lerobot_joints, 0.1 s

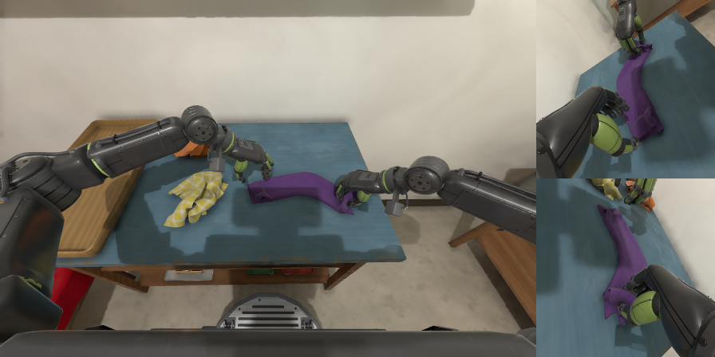R joints 53 72 -69 116 79 -45 -10, 416 -239 779, 0 0 -100, 63 77 0, 5, tips 16 39 122, 21 59 125, 4 59 125, -12 56 122, -28 58 109. L joints 73 37 -78 102 85 -58 -12, 462 41 840, 0 0 -100, -29 96 0, 50, tips 14 -15 124, 21 -79 126, 4 -80 125, -12 -80 122, -28 -82 109. Torso joints 332. Base. Head 0 51. Camera 97 -1 1294, 62 0 -78, 0 -100 0
{"right_j1.pos": 52.7, "right_j2.pos": 71.6, "right_j3.pos": -69.4, "right_j4.pos": 116.2, "right_j5.pos": 79.0, "right_j6.pos": -44.6, "right_j7.pos": -9.8, "right_grip.pos": 5, "right_thumb_x.pos": 16.1, "right_thumb_y.pos": 39.2, "right_thumb_z.pos": 122.4, "right_index_x.pos": 20.5, "right_index_y.pos": 58.9, "right_index_z.pos": 124.7, "right_middle_x.pos": 3.7, "right_middle_y.pos": 59.3, "right_middle_z.pos": 124.6, "right_ring_x.pos": -12.3, "right_ring_y.pos": 56.5, "right_ring_z.pos": 122.0, "right_little_x.pos": -27.9, "right_little_y.pos": 58.4, "right_little_z.pos": 109.1, "left_j1.pos": 73.2, "left_j2.pos": 37.4, "left_j3.pos": -77.6, "left_j4.pos": 102.1, "left_j5.pos": 84.6, "left_j6.pos": -58.4, "left_j7.pos": -12.1, "left_grip.pos": 52, "left_thumb_x.pos": 14.5, "left_thumb_y.pos": -14.7, "left_thumb_z.pos": 124.4, "left_index_x.pos": 21.0, "left_index_y.pos": -79.2, "left_index_z.pos": 125.5, "left_middle_x.pos": 3.9, "left_middle_y.pos": -79.6, "left_middle_z.pos": 125.3, "left_ring_x.pos": -12.3, "left_ring_y.pos": -79.9, "left_ring_z.pos": 121.5, "left_little_x.pos": -27.7, "left_little_y.pos": -82.0, "left_little_z.pos": 109.3, "t1.pos": 331.5, "forward.pos": 0.0, "left.pos": 0.0, "turn_left.pos": 0.0, "pan.pos": 0.1, "tilt.pos": 51.5}

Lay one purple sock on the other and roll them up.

{"right_j1.pos": 54.3, "right_j2.pos": 71.2, "right_j3.pos": -68.5, "right_j4.pos": 116.2, "right_j5.pos": 81.0, "right_j6.pos": -47.1, "right_j7.pos": -10.3, "right_grip.pos": 0, "right_thumb_x.pos": 16.2, "right_thumb_y.pos": 47.4, "right_thumb_z.pos": 120.3, "right_index_x.pos": 20.5, "right_index_y.pos": 52.9, "right_index_z.pos": 122.7, "right_middle_x.pos": 3.9, "right_middle_y.pos": 56.6, "right_middle_z.pos": 123.7, "right_ring_x.pos": -12.3, "right_ring_y.pos": 54.5, "right_ring_z.pos": 122.0, "right_little_x.pos": -27.0, "right_little_y.pos": 57.6, "right_little_z.pos": 109.1, "left_j1.pos": 73.2, "left_j2.pos": 37.4, "left_j3.pos": -77.6, "left_j4.pos": 102.1, "left_j5.pos": 84.6, "left_j6.pos": -58.4, "left_j7.pos": -12.1, "left_grip.pos": 52, "left_thumb_x.pos": 14.6, "left_thumb_y.pos": -14.4, "left_thumb_z.pos": 124.4, "left_index_x.pos": 20.9, "left_index_y.pos": -79.7, "left_index_z.pos": 125.5, "left_middle_x.pos": 4.0, "left_middle_y.pos": -79.7, "left_middle_z.pos": 125.3, "left_ring_x.pos": -12.3, "left_ring_y.pos": -80.3, "left_ring_z.pos": 121.5, "left_little_x.pos": -27.6, "left_little_y.pos": -82.2, "left_little_z.pos": 109.2, "t1.pos": 331.5, "forward.pos": 0.1, "left.pos": 0.0, "turn_left.pos": 0.0, "pan.pos": 0.1, "tilt.pos": 51.4}
